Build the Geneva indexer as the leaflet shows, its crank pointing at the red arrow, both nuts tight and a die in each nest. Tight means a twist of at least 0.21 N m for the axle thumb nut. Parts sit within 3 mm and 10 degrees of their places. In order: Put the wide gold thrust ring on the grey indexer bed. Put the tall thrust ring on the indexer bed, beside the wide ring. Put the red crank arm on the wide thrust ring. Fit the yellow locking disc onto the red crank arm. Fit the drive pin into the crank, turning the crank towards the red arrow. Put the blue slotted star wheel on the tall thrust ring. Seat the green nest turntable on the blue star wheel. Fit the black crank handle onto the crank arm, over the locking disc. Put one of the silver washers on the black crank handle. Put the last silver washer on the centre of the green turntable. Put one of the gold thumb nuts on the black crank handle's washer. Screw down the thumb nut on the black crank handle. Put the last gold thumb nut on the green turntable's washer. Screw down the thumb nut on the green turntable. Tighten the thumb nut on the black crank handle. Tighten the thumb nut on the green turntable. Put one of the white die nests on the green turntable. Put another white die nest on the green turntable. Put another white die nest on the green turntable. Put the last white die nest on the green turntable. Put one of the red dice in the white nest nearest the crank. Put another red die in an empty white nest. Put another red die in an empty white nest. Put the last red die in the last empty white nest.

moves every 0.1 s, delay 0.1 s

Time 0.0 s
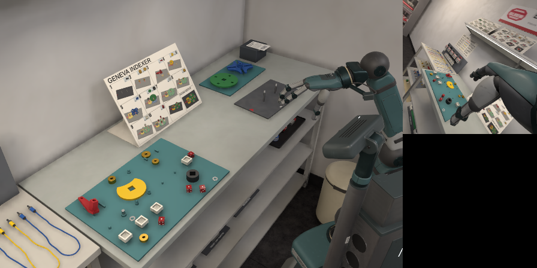C536 R570646488452588496412452500096t515488623i521606624m504606625e657695496

hold
R500499500
R500497500e500497500
R500493500e501493500
R500490500e501489500
R500487500e501486500
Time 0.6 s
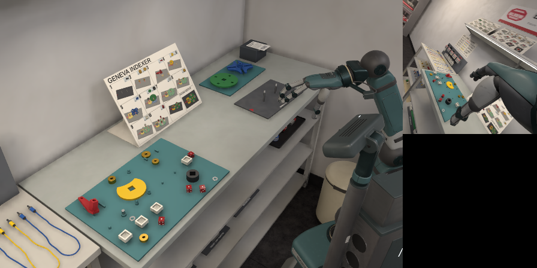C536 R570645488452588496412452500096t515488623i521606624m504606625e657694496

R500483500e501483500
R500480500e501480500
R500478500e499478500
R500475500e495478500
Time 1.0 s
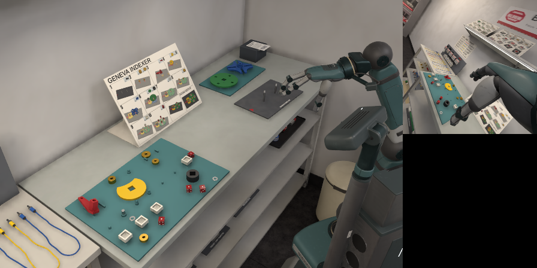C536 R570638488452588496412452500096t515488623i521606624m504606625e657687496

R500473500e491477500
R500475500e494478500
R500478500e500479500
R500478500e500479500
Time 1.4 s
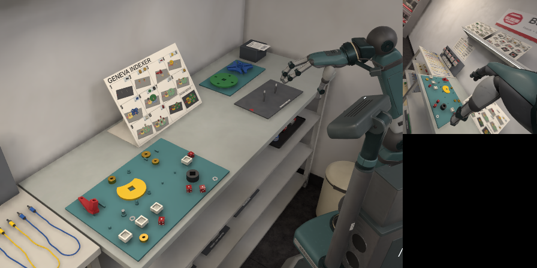C536 R570627488452588496412452500096t515488623i521606624m504606625e654677495

R500478500e500478500
R500478500e500478500
R501478500e500479500
R500479500e501479500
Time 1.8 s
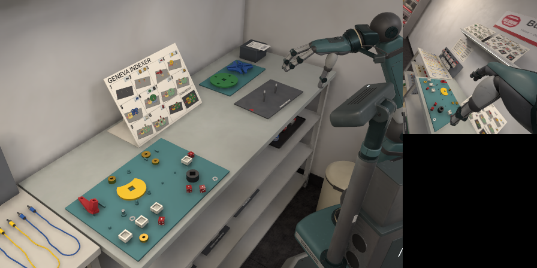C536 R570618488452588496412452500096t515488623i521606624m504606625e654668495

R500479500e501479500
R500479500e502479500
R500478500e500479500
R500479500e500479500
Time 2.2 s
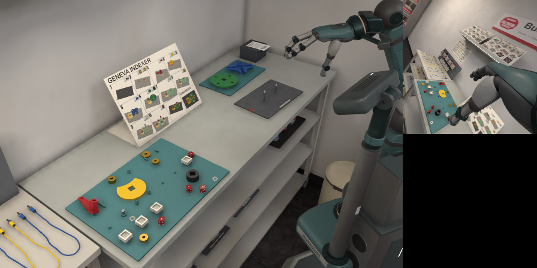C536 R570609488452588496412452500096t515488623i521606624m504606625e654659495

R500480500e501479500
R500480500e502479500
R500479500e502479500
R500478500e500478500
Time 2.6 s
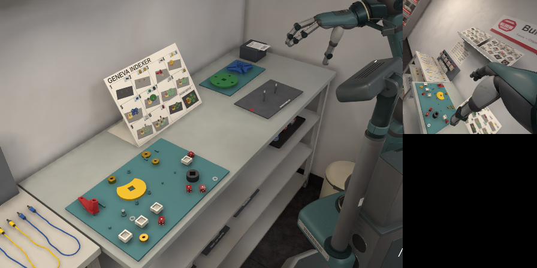C536 R570600488452588496412452500096t515488623i521606624m504606625e654650496

R501478500e500479500
R500479500e501479500
R500478500e499479500
R500479500e500479500
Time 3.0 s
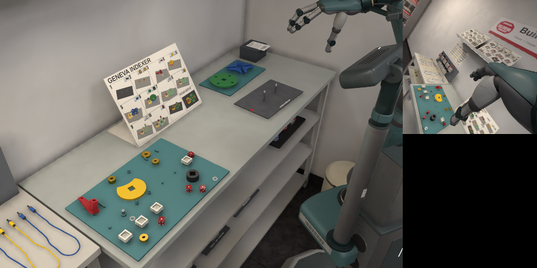C536 R570591488452588495412452500096t515488623i521606624m504606625e655641496

R500480500e501479500
R500479500e500479500
R500479500e500479500
R500478500e499479500
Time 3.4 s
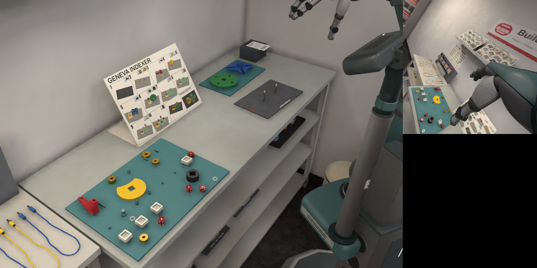C536 R570582488452588495412452500096t515488623i521606624m504606625e654632495

R501478500e499479500
R500480500e501479500
R500480500e502479500
R500478500e500479500
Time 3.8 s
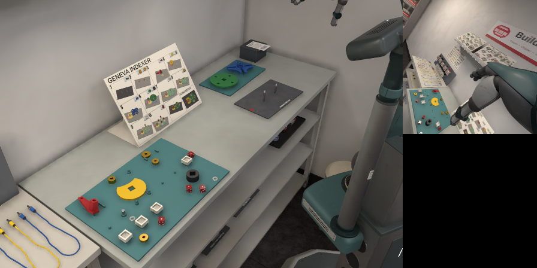C536 R570574488452588495412452500096t515488623i521606624m504606625e654623495

R500479500e501479500
R500480500e501479500
R500479500e501479500
R500477500e499478500
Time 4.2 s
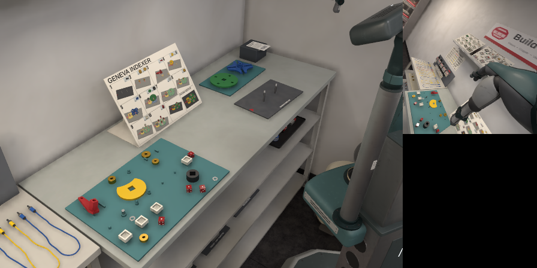C536 R570564488452588495412452500096t515488623i521606624m504606625e655614495

R500479500e501478500
R500479500e501479500
R501479500e502479500
R500481500e505479500
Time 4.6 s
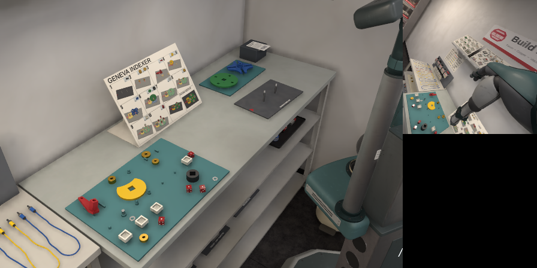C536 R570555488452588495412452500096t515488623i521606624m504606625e655605495

R500485500e509481500
R501489500e506486500
R501492500e502492500
R500495500e499496500
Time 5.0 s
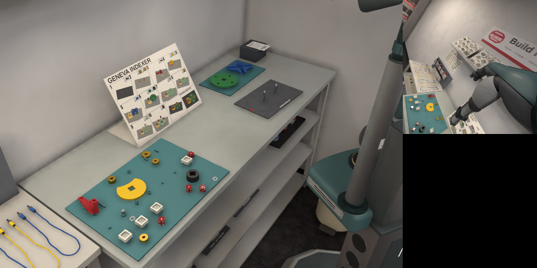C536 R570548488452588495412452500096t515488623i521606624m504606625e657597496

hold
hold
hold
Rm500499500
Ri498500500m500488501
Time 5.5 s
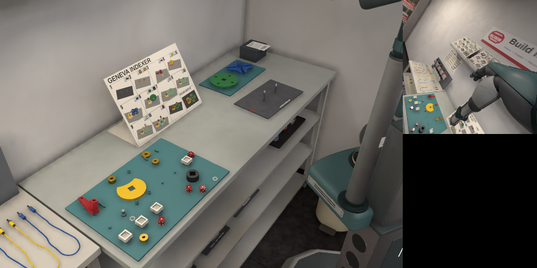C536 R570547488452588495412452500096t515488623i521606624m504606625e657596496

Ri496500500m500457488
Ri495500500m501442464
Rm502456455
Ri498500500m502480465
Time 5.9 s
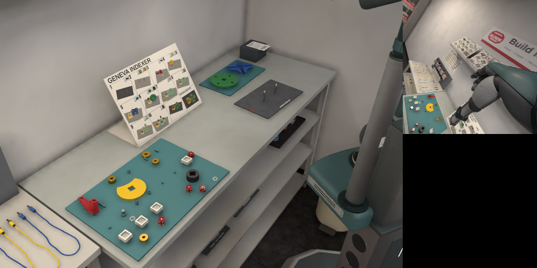C536 R570547488452588495412452500076t515488623i517605624m505553602e657596496

Rm501495485
Rm500498493
Rm500500495
R494502501t500510501i499490501
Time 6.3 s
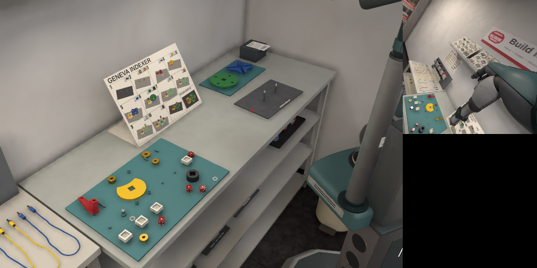C536 R570547488452588495412452500072t515488623i516605624m506543577e657596496

R483505501500501499500t500512501i499489501
R469510502500501498500t500513501i500487500
R455514502500502497500t500510496i500487490
R451521506500503496500t500511490i500486485
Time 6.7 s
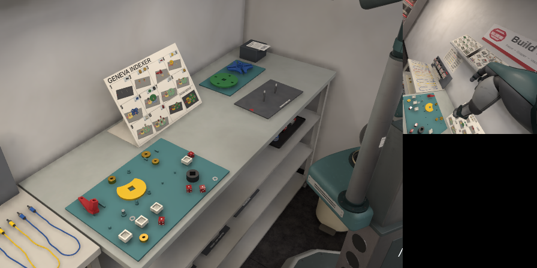C536 R561550489454589496411454501052t515501624i515591625m506544574e654595495

R458531511500504494500t501513483i501490484
R467540516500505493500t500508487i500497492
R473545518499506492500t500504492i501498497
R476547519499506491500t499502500i500498500
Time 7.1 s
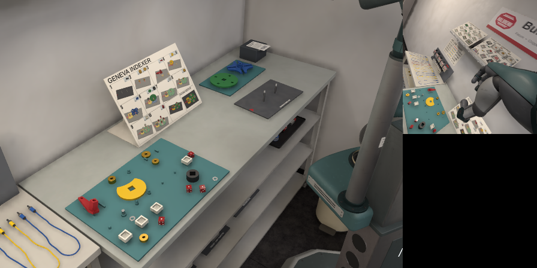C536 R544564494463593498407463507031t516515609i516578608m506544574e648595495

R478549519499505491500t500501498i500499499
R480549519499505491500t500503499i500498499
R481549519499505491500t500501498i500501499
R478548518499504491500i500501500
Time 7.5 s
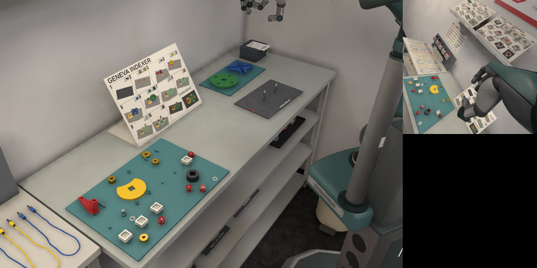C536 R535585501475597498404476515028t516517607i516576607m506544574e648595494

R471546517499504491500t500499500
R466543517499503492500
R464542516499503492500
R465542516499503492500
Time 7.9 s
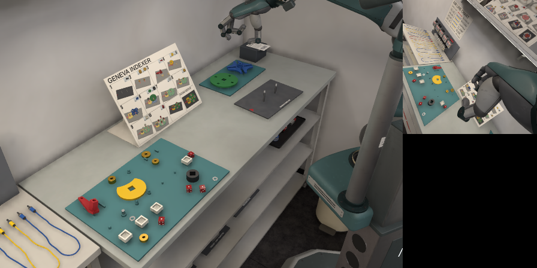C536 R523605508488599497403489520029t516517607i516577607m506544574e639594495

R466542516499503492500
R465542516499502493500
R465542515498502493500
R465543516498503492500
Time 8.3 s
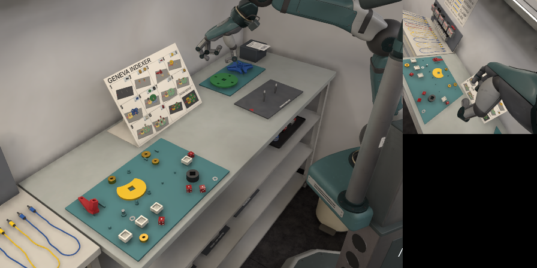C536 R508623514500600495403501524029t516517607i516577607m506544574e623596498

R465543516498502492500
R465543516498502493500
R465542515498502493500
R465542515498502493500
